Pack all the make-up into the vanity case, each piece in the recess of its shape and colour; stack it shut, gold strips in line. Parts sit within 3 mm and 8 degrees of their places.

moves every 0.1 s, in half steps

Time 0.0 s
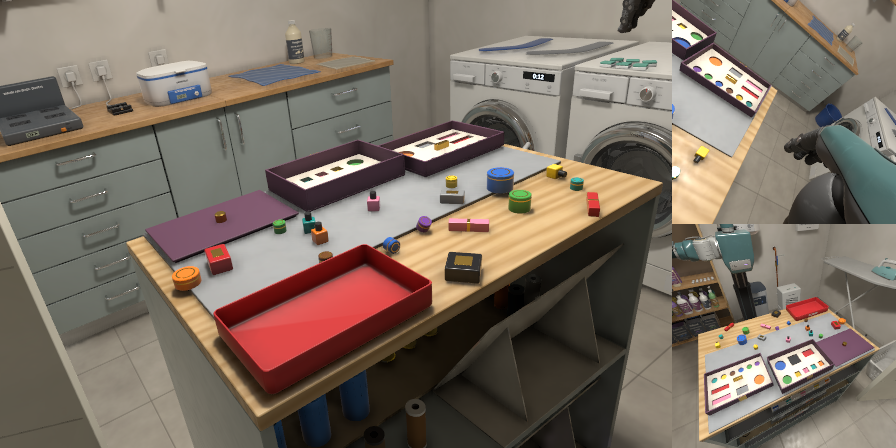C527 R637545495500600500446500584096t515488623i521606624m504606625r487607622l472604602e722521440

R498498497
Rm500498500
Ri498500500m500481499r500489501l500498501
Ri496500500m500456485r500458494l502476507
Ri495500500m502445462r502437467l506446496
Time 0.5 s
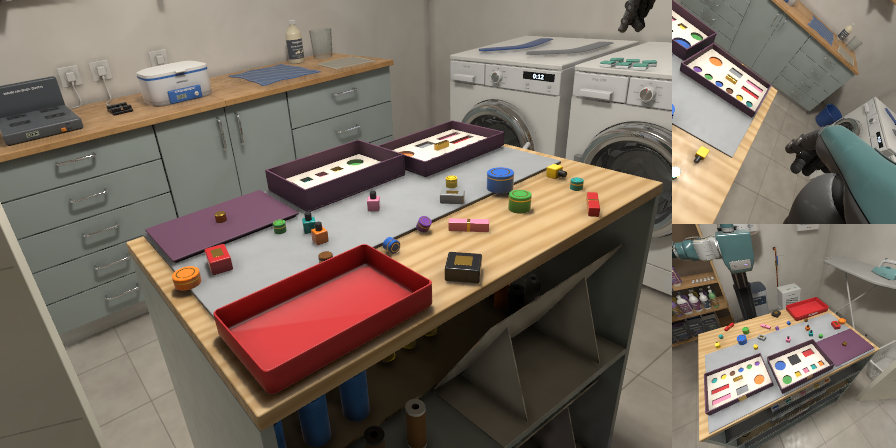C527 R637545495500600499446500584092t515488623i519606624m504584623r487591622l472598605e722521440

Rm502458456r503449447l507439468
Ri498500500m502482469r502476456l505461455
Rr501496479l501489465
R501500497m500499494l500501483
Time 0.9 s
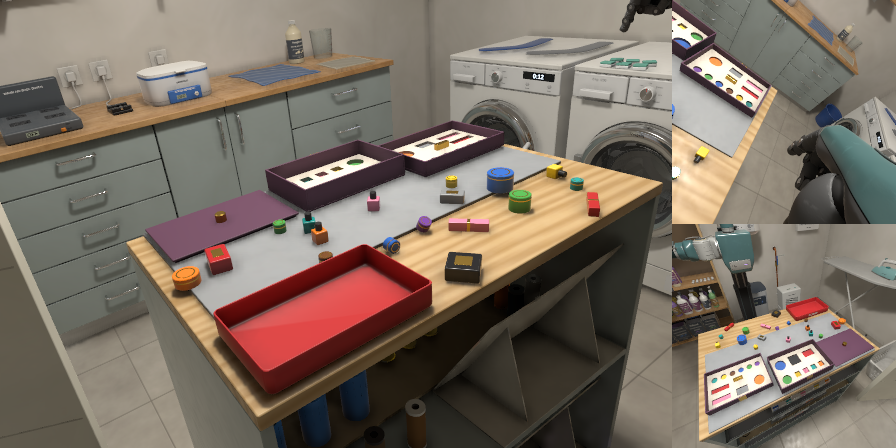C527 R637544495500600499446500584071t515488623i516605624m506544579r490539570l478539564e722521440

Ri500499500m500500495r500501495
R493500500500502500500t500506501i500494501l501500497
R484498505500506500500t500511501i500489501
R468502513500510500500t500512501i499485501
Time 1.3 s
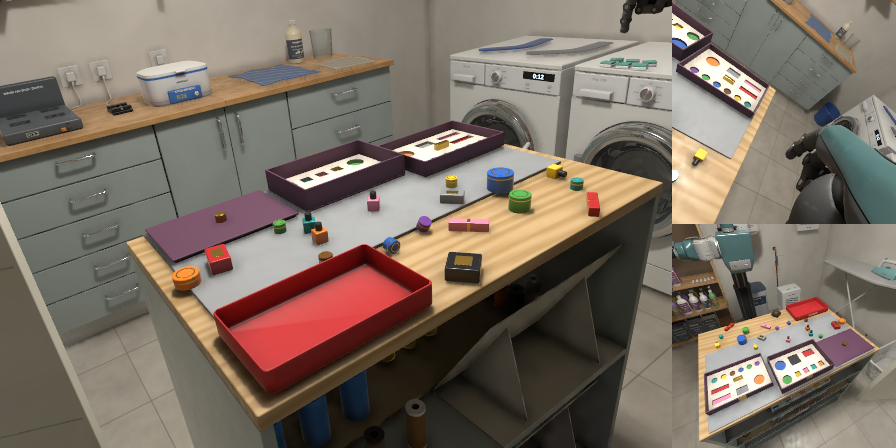C527 R635545496499600499448500586059t515496624i516596625m506544574r490540566l479539560e721520441

R452508521502516499500t500513500i500486500
R435526521502524499500t500513500i500487500
R419546512500530500500t500513500i500488500
R419570495500534500500t500513500i500487500
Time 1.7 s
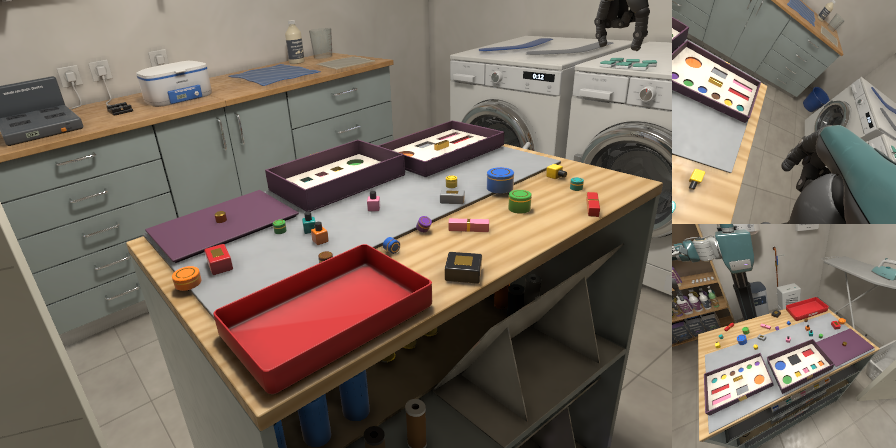C527 R622552500499600499464501593035t515511624i515579625m506544574r490540566l479539560e711521454

R430586481502534499500t500511500i500493500
R446596468502530499500t500509500i500495500
R458602461503528501500t500501500i500496500l500500499
R467606460503526501500t501513497i502482496m500500498r500500498l500500498
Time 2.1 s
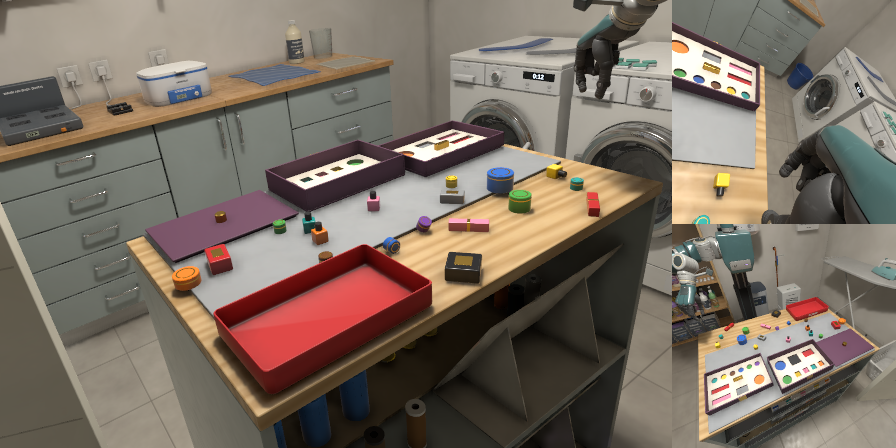C527 R611572494500600500485500599022t515520624i516572625m506544574r490540566l479539559e700527465

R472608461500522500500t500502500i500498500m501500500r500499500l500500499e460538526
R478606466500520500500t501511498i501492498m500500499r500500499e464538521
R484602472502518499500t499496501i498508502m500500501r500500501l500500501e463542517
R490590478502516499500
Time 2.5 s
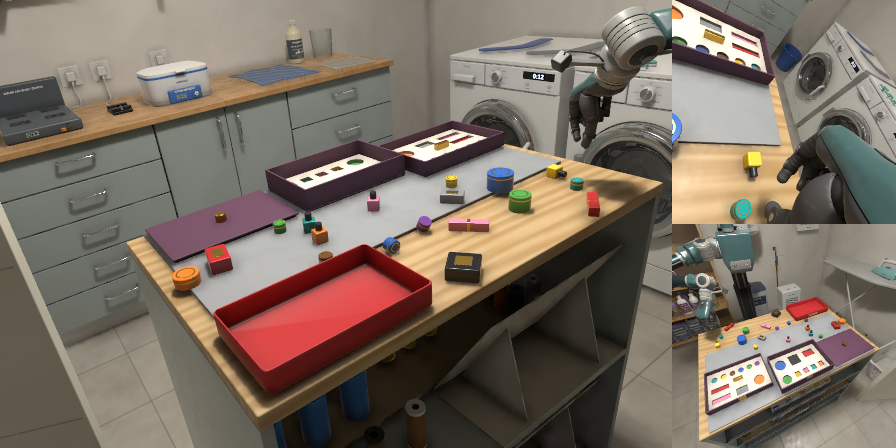C527 R608591488500600500498500600011t516528623i516565624m506544573r490540565l479539559e691535470

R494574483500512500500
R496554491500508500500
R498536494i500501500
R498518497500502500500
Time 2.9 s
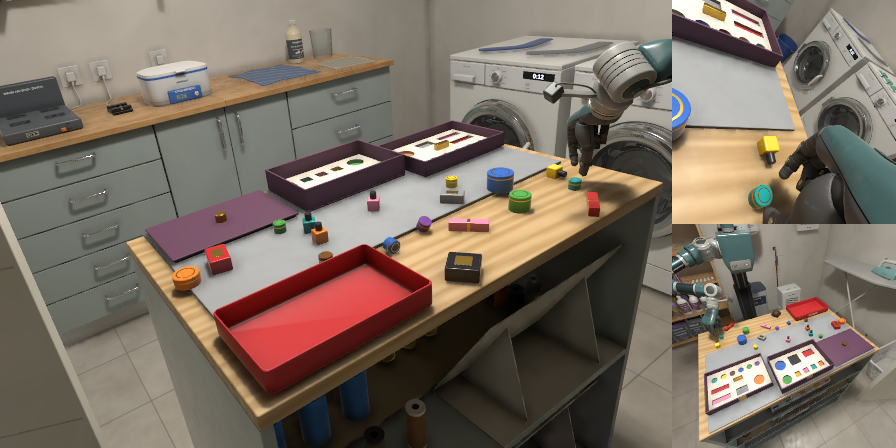C527 R607604486500600500504500600019t515523624i515571625m506544574r490540566l478539559e687541471

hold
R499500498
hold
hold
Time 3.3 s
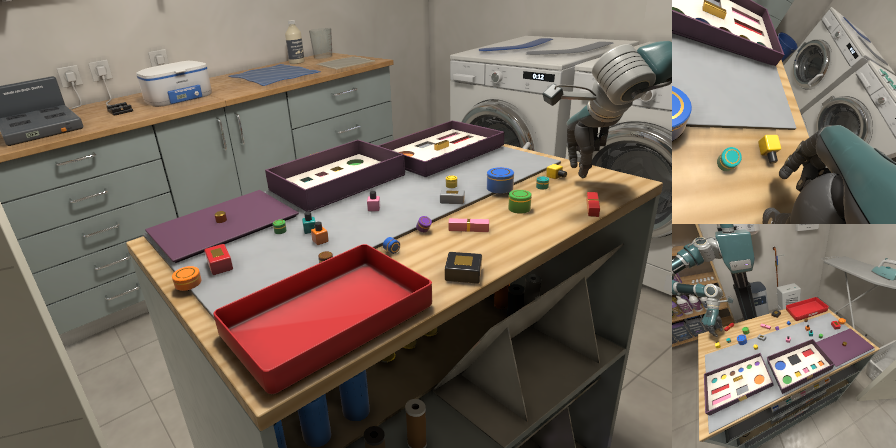C527 R607605486500600500505500600020t515523624i515571625m506544574r490540566l478539559e687542471

hold
hold
R500498496
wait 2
R498496497
R496490498
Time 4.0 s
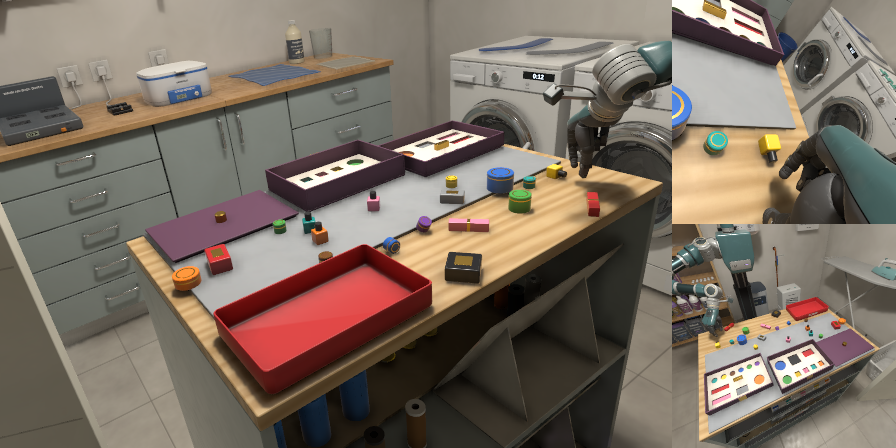C527 R607604486500600500505500600020t515523624i515571625m506544574r490540566l478539559e687542471

R490482499
R473478506
R453480512500502500500
R431488518502504499500
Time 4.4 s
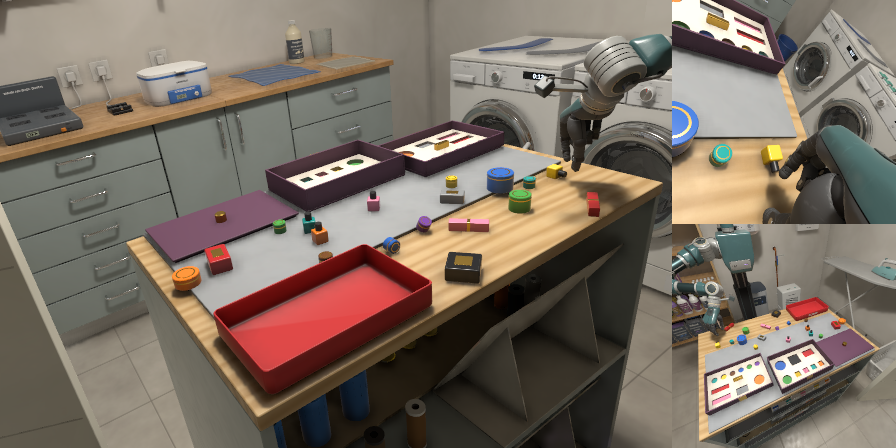C527 R602601487500600500505500600020t515523624i515571625m506544574r490540566l478539559e682542473

R420496523502504499500
R428510521
R445518514501502502500
R468520506501502502500
